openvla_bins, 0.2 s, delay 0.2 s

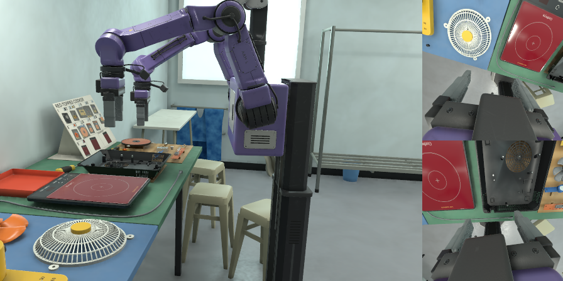R -272 -80 1534, -3 98 22, -3 -22 98, 94. L -281 -60 1114, -3 98 22, -3 -22 98, 94. Base. Camera 510, 4 -97 -22

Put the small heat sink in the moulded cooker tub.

127 128 127 128 128 128 255 128 128 128 128 128 128 255 144 128 119
